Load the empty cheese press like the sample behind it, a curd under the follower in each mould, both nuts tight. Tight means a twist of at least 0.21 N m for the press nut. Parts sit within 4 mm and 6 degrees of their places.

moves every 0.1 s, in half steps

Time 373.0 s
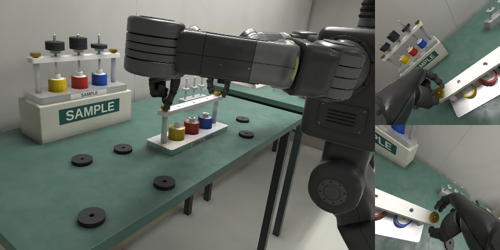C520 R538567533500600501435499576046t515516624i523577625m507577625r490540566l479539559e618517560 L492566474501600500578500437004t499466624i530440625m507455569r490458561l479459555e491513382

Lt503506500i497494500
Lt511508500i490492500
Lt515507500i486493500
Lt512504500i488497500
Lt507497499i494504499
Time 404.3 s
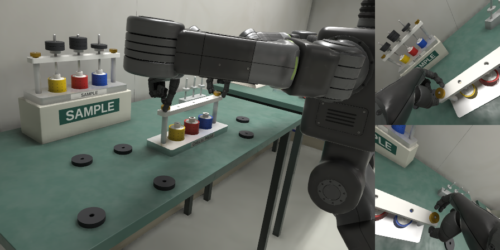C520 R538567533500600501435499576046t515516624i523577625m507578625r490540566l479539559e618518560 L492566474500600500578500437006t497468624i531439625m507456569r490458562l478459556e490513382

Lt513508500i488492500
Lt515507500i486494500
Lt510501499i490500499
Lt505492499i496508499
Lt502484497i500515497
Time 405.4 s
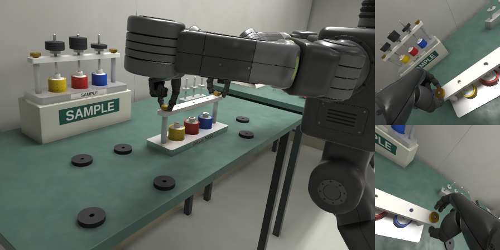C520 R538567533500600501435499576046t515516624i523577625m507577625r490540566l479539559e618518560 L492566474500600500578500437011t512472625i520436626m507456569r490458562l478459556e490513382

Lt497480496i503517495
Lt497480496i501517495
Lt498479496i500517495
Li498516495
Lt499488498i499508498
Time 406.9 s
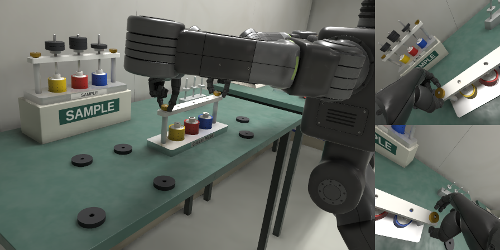C520 R538567533500600501435499576046t515516624i523577625m507577625r490540566l479539559e618517560 L492566474500600500578500437016t512475625i518431626m507457573r490460564l479461558e490513382

Lt505491500i495502500r500501503l501501503
Lt502494500i499505500
Lt501498500i500506500
Lt501501499
Lt502481495i502516495m500500499r500500499l500499499
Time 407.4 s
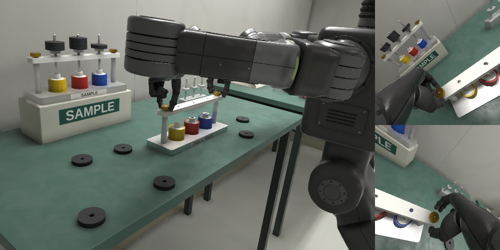C520 R538567533500600501435499576046t515516624i523577625m507577625r490540566l479539559e618517560 L492566474500600500578500437014t515474625i515434626m507457574r490460566l479461560e490513382

Lt504465487i505530487m500500497r500500497l500500498
Lt506454478i508539478l501500497
Lm500500497r500500497l501500497
Lm500500497r500500497
Lm500500497r500500497l500500497
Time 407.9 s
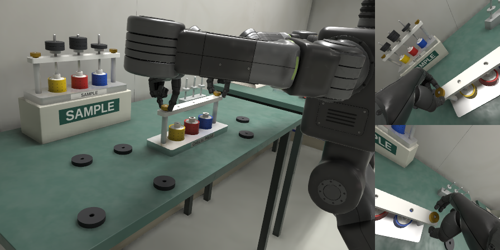C520 R538567533500600501435499576046t515516624i523577625m507577625r490540566l479539559e618517560 L492566474500600500578500437010t516471625i515436625m507456569r490460562l479461556e490513382

Lm500500497r500500497
hold
Lm500500497r500499497l500499498
hold
Lm500500497
Lm500499498r500499499l500499499
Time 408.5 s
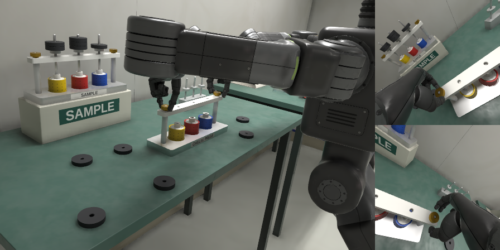C520 R538567533500600501435499576046t515516624i523577625m507577625r490540566l479539559e618518560 L492566474500600500578500437010t516471625i515436625m507456565r490459558l479460552e490513382

hold
hold
Lm500499499r500499499l500499499
hold
hold
Lr499499499
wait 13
L503498499500502500500
L503498499500504500500
L503498499500508500500
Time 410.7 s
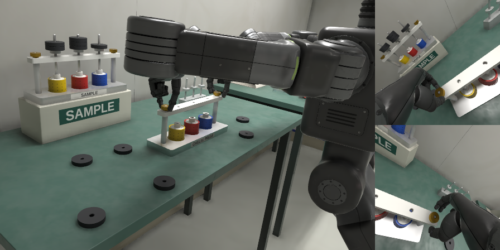C520 R538567533500600501435499576046t515516624i523577625m507577625r490540566l479539559e618518560 L492566474500600500577500436011t516471625i515436625m507455563r489457556l478458551e491513382

L503498499500508500500
L503498499500508500500
L503498499500508500500
L503498499502508501500
L503498499502508501500
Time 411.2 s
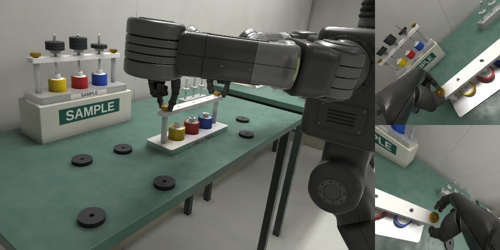C520 R538567533500600501435499576046t515516624i523577625m507577625r490540566l479539559e618518560 L492566474500600500572500431011t517471625i515435625m507455563r489457556l478458551e491513380

L502498501500510500500
L502498501500508500500
L502498501500506500500
Lt501457478
hold
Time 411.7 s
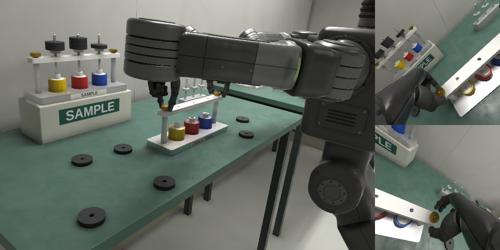C520 R538567532500600501435499576046t515516624i523577625m507577625r490540566l479539559e618518560 L492566474500600500568500427011t518471625i515436625m507455563r489457556l478458551e491513379

L504498500500504500500
hold
L503498502500504500500
hold
L503496502500504500500
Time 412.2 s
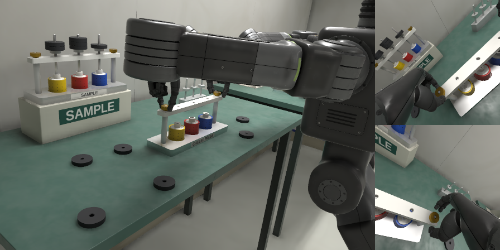C520 R538567532500600501435499576046t515516624i523577625m507577625r490540566l479539559e618518560 L492566474500600500567500426011t518470625i515435625m507455563r489457556l478458551e491513378

hold
L503498499500500500500
Lt499457478i508540478
hold
hold
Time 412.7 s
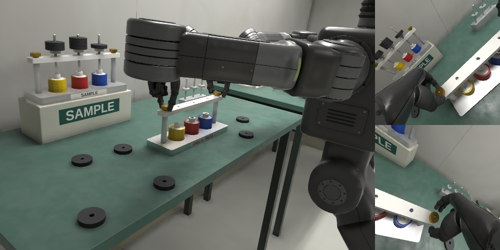C520 R538567533500600501435499576046t515516624i523577625m507577625r490540566l479539559e618518560 L492566474501600500567499426010t518470625i515435625m507455563r489457556l478458551e491513378

hold
Lt500462482i507537481
Lt498481494i503518494
Lt500501500i500499500
hold
Lt500501500i500499500
L502498501t500501500i500499500
Lt500503500i500497500
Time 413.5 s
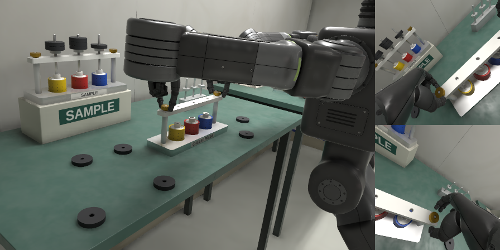C520 R538567533500600501435499576046t515516624i523577625m507577625r490540566l479539559e618518560 L492566474501600500566499425015t518473625i515432626m507455563r489457556l478458551e491513378

Lt498510499i500491500m500501505r500500503l500502504
Lt497512499i500491500m500502507r500501504l500501503
Lt497507500i500495500m500502507r500502507l501502506
Lm499500506r500500504
Lt499499500m499500504r500499504l500500503
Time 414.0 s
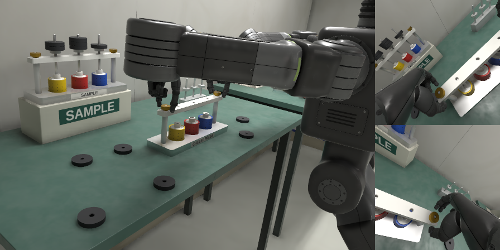C520 R538567533500600501435499576046t515516624i523577625m507577625r490540566l479539559e618517560 L492566474501600500566499425029t515484625i515424626m507457571r490459562l479461557e491513378

Lm500500503r500500502l500500502
Lm500500502r500500502
hold
Lr500501501l501500501
hold
hold
Lr500501501
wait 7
L503498499500496500500
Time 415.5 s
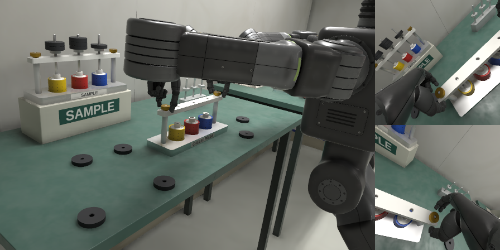C520 R538567533500600501435499576046t515516624i523577625m507577625r490540566l479539559e618517560 L492566474501600500566499425028t515483624i515424626m506457574r490460566l479461559e491513378

L503498499500494500500
L503498499500492500500
L503498499500492500500
L503498499500492500500
L501498498499492502500
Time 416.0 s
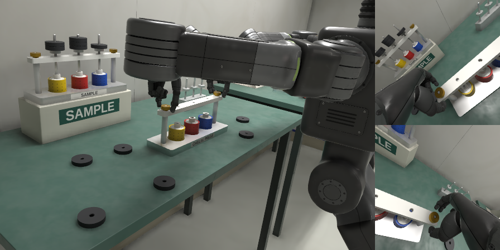C520 R538567533500600501435499576046t515516624i523577625m507577625r490540566l479539559e618517560 L492566474501600500571499429028t515483624i515424626m506457574r490460566l479461559e491513380

L501498498499492502500
L503498499500492500500
L503498499500492500500
L503498499502492501500
L501498498500492500500
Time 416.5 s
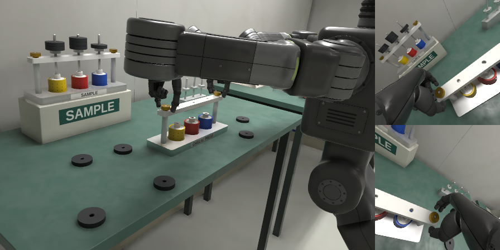C520 R538567533500600501435499576046t515516624i523577625m507577625r490540566l479539559e618517560 L492566474500600500576500435028t515483624i515424626m506457574r490460566l479461559e491513381

L501496498500492500500
hold
hold
hold
Li501499500m500500501
Lt500507501i501491501m499499511
